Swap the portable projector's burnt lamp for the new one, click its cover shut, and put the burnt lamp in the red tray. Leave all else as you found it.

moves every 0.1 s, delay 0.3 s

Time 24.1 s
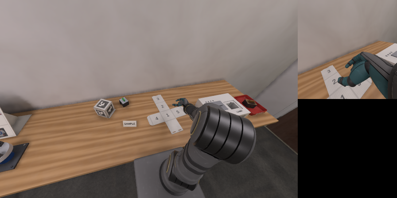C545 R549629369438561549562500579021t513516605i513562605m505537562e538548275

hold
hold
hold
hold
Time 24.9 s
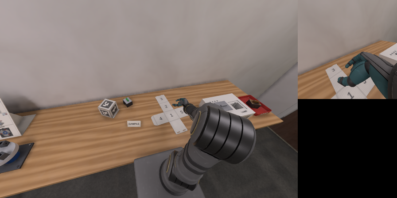C545 R549629369438561549561500579021t513516605i513562605m505537562e537548275

Rt500480498i505517498m500544530
Ri504510498m501535513
Rm501524502
hold
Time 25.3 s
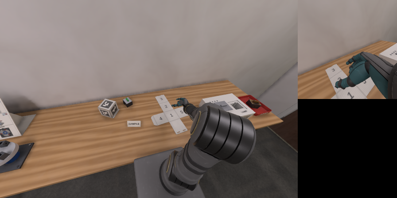C545 R549629369438561549561500579050t513502606i516580606m504548593e537548275

hold
R495501510499501499500t500501500i500499500m500501499
R488502521498501498500t500504501i500497501m500498500
R478504537497502496500t500506502i500498501
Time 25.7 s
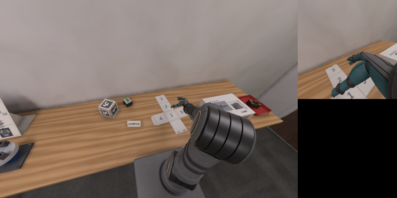C545 R549629369438561549561500579081t513490603i520589604m505587606e537548275

R471505548496503495500t500505501i500495501m500497500
R466506556495504494500m500495500
R463506560495504494500t500504500i500496500
R462507561494504494500t500503500i500501499m500495500
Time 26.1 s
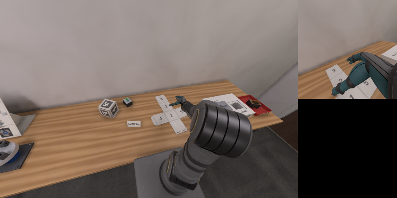C545 R546630375440563548562500578081t513493604i520587605m505587605e538548279

R461507560494504494500t500504500i500500498m500495500
R459508555494504494500t500504500i500497498m500495500
R456507548495504494500t500501500i500504499m500499500
R451506537495504493500t500507500i500503500m500496500
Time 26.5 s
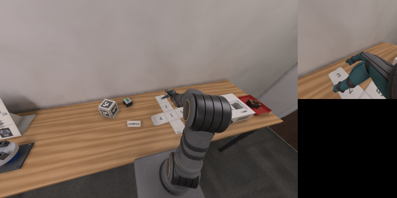C545 R534632394446570547566500576070t513498605i520579607m505582605e537551291

R445504527495504493500t500504500i500497499m500495500
R437505512495504493500i500491499e451519505
R431506499495504494500t500503500i500492499m500495500e460515498
R428506488495504494500t500503500i500496500m500495500e470510494
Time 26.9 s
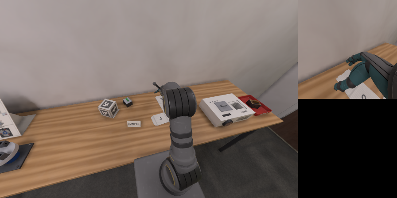C546 R522635408452576544568501573066t513501605i520581606m505579605e523558304

R427506482494504494500t500503500i500495500m500495500e475509494
R426506478494504494500t500503500i500495500m500495500e476511495
R427506477494504494500t500503500m500495500e474515497
R430506477494504494500t500503500i500495500m500495500
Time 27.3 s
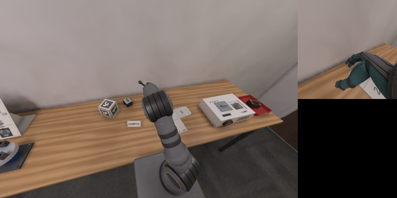C545 R498638411461583540572501570053t513506605i520572605m505572605e509563304

R436507479494503495500t500504500i500495500m500496500
R450508484496502496500t500504500i500495500e483518506
R465508489497501498500t500504500
R483505495t500501500i501500500
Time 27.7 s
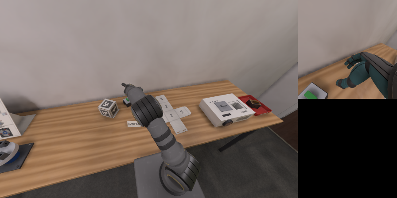C545 R473640403469588536575500566044t513510605i520567605m505565605e500567303

R493503498t500504499i500498499m500497499
Rt500502500i501500500m501500500
R501500500t500503500i500498500m500499500
Rt500501500i500501500m500501500
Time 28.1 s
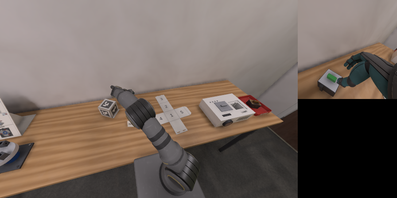C545 R459643398473591532576500565037t513514605i520563605m505563605e495573305

hold
Ri500501500
hold
hold
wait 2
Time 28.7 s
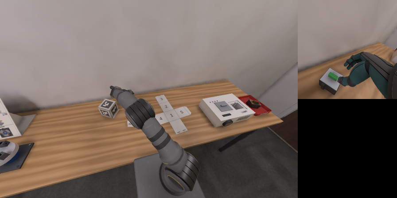C545 R459643398473591532576500565033t513517604i520563605m505563605e495573305

R502499500
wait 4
R499505503500501500500t500502500m500499500
R497513506t500507499i500497500m500497500
R495523510t499500500i500499500m500499500
R493529512500501500500t500503500i500498500m500499500
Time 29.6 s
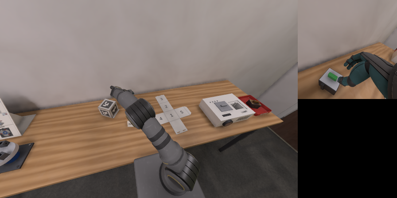C545 R459643398473591532576500565033t513517604i520563605m505563605e495573305

R493529512t500499500m500499500
R494526511t500502500
R495520508t500501500i500499500
R497514506t500503500i500496500m500496500
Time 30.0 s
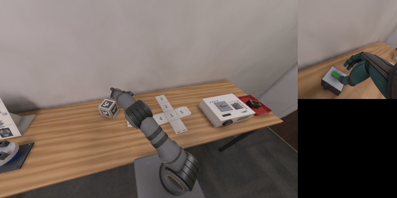C545 R457651401473591532577500564028t513520604i520561605m505561605e493578308

R498508503t500503500
Rt500503500i500496500m500496500
Rt500503500i500496500m500496500
Rt500503500i500496500m500496500
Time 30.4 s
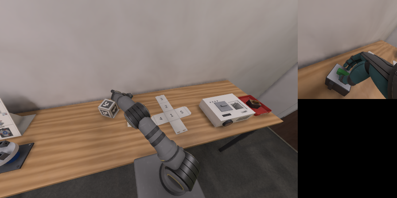C545 R455658404473591532577500563024t513522604i520558605m505558605e491585311

Rt499503500i500496500m500496500
Rt499503500i500496500m500496500
Rt500503500i500496500m500496500
Rt500503500i500495500m500496500
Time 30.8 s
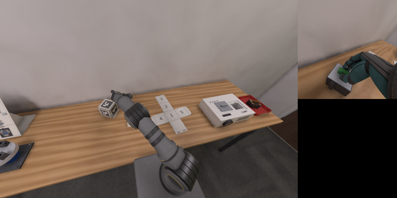C545 R455658404473591533577500563015t513525604i520553605m505553605e491586312

Rt500499500i500495500m500495500
R501498500t500502500i499499500m500499500
R501493500t501507498i499499499m500499499
R501485500t501512496i499498498m500498498
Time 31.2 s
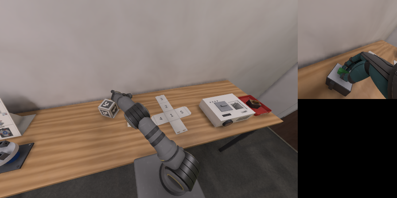C545 R455658404473591533577500563010t513527604i520549606m505549605e491586312

R501471501i499496498m500496497
R501458501t501510497i499494498m500494497
R501444500
R502437499
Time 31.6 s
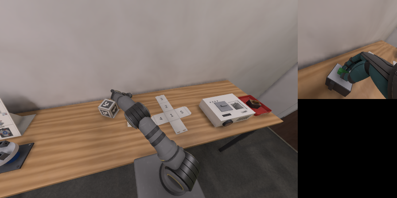C546 R455656404473591533577500563008t513529604i520549605m505550605e491585311

R508434497500502500500
R516439493500505500500
R528452487500516501500
R540468481500528502500
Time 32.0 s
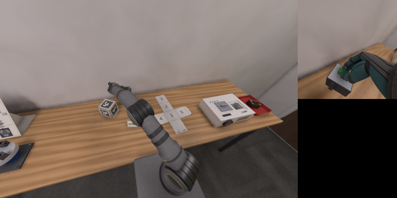C545 R455638404473591533577500563008t512528604i520549605m506549605e495579310

R552483475501537503500
R561493471501540503500
R563498470501540503500
R560500472501540502500e506490491
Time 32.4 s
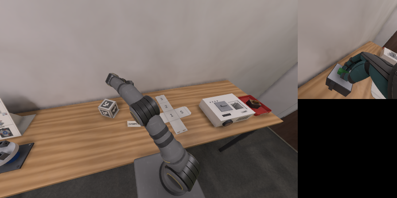C545 R464622400479590538588501547008t512528604i520549605m506549605e499571306

R554500475501539502500
R549500478502536501500
R540500482501529501500
R530500487501521500500
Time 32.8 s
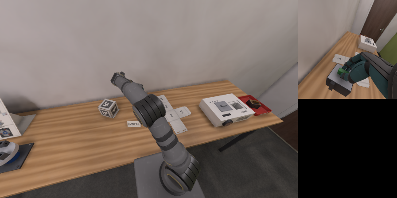C545 R485621391495589545600505503008t512528604i520548605m506549605e503565302

R518500492500512500500
hold
hold
hold
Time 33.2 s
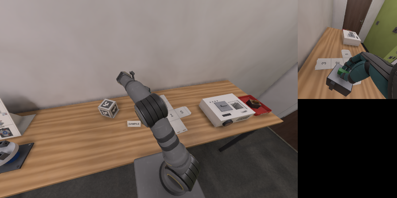C545 R498621385508588546596506471008t512528604i520548605m506549605e505563301

hold
B500498500
B499493500
B498485500
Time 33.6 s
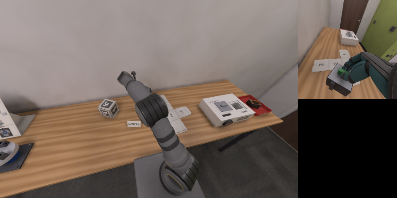C545 R499621384510588546595506469008t512528604i520548605m506549605e505563301

B496476500
B495467500
B494458500
R502499500 B494451500
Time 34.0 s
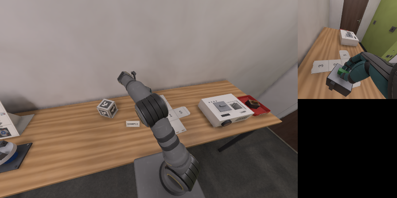C545 R500621384510588546595506469008t512528604i520548605m506549605e505563301

B493445499
B492439499
B491434500
B490430500
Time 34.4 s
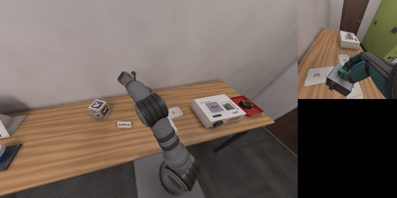C545 R500621384510588546595506469008t512528604i520548605m506549605e503563301

B489427500
B489424499
B490423500
B490423500
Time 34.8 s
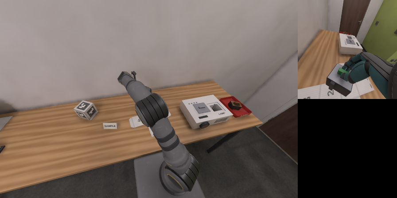C545 R499621384510588546595506469008t512528604i520548605m506549605e505563301

B490424500
B489426499
B490430499
B491434500
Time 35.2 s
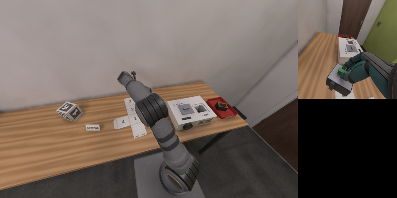C546 R499621384510588546595506469008t512528604i520548605m506549605e501563301

B492439500
B492445500
B493451499
Rt502511497i500496499m499495499 B494459500
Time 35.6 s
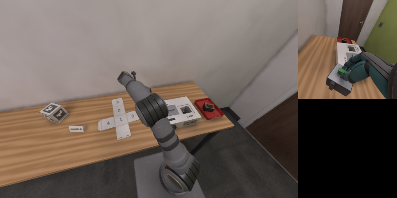C545 R499621384510588546595506469008t512528604i520548605m506549605e505563301

B496466500
B497475500
B498484500
B498493500
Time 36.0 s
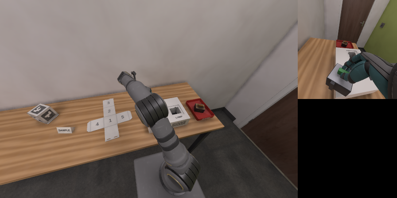C545 R499621384509588546595506469008t513528604i520549605m505549605e504563301

hold
hold
hold
hold
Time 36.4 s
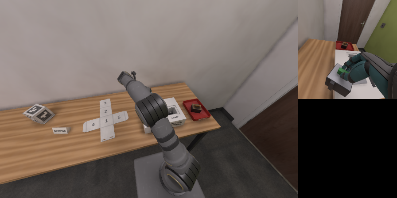C546 R499621384510588546595506469008t513529604i521549605m505549606e505563301

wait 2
R507500497500504500500
R514500494501509500500
R524501490501516501500
R532502487502522501500
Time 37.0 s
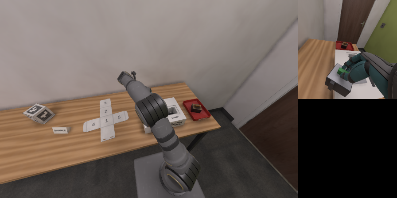C545 R499621384510588546595506469008t513529604i521549605m505549606e505563301

R541503483502527501500
R548504480502531500500
R553504477502534501500
R556504477503535500500
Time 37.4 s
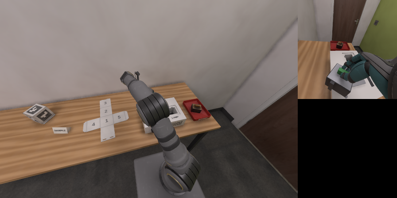C545 R506622382516588545589507455008t513529604i521549605m505549606e506562301

R556504477503536500500
R554504478503535499500
R548505480502532499500e518499509
R541506483502527499500e519499509
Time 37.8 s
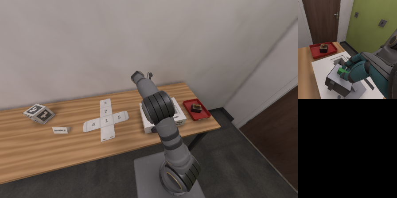C545 R521623375529587540570509429008t513529604i521549606m505549606e511561302

R528509489501518500500e516500508
R516512493500510500500e510501507
R507511497500504500500
Rt501509497m500494497
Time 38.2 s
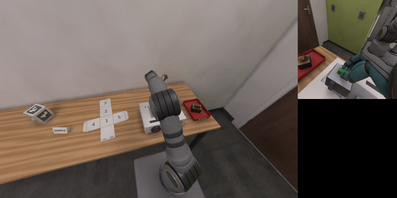C545 R540625367545585527534512407008t513529604i521549606m505549606e516560304

hold
hold
hold
R499505501499500500500
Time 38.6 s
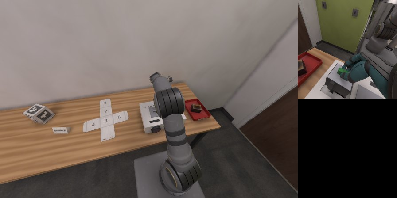C546 R544629365547585523525512404008t513529604i521549605m505549606e519560306

R499510501498500499500
R499514501e502506509
R499514501498500499500e504505508
R499512500e505503507
